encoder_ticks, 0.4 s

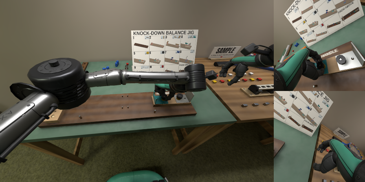R joints 90 97 -76 111 -105 63 -150, 473 -469 145, 0 0 -100, 98 -21 0, 46, tips 15 16 124, 24 78 126, 7 77 125, -10 40 66, -21 39 59. L joints 94 -10 -92 83 51 -99 105, 449 -176 70, 0 0 -100, -97 -25 0, 22, tips 15 -29 124, 23 -66 124, 6 -67 125, -10 -40 63, -21 -40 57. Torso joints 231. Base. Head -5 38. Camera 146 -8 433, 69 -7 -72, -9 -100 1
3073,3149,1187,3312,859,2763,339,46,15,16,124,24,78,126,7,77,125,-10,40,66,-21,39,59,3122,1936,998,2993,2627,925,3244,22,15,-29,124,23,-66,124,6,-67,125,-10,-40,63,-21,-40,57,231,0,0,2048,1990,2480

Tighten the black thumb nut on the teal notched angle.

3072,3149,1187,3311,859,2763,339,47,15,17,124,24,77,126,7,77,125,-10,40,66,-21,39,59,3127,2020,995,3086,2611,1060,3066,7,16,-47,119,23,-60,123,6,-58,122,-10,-40,58,-21,-41,54,231,0,0,2048,1991,2480
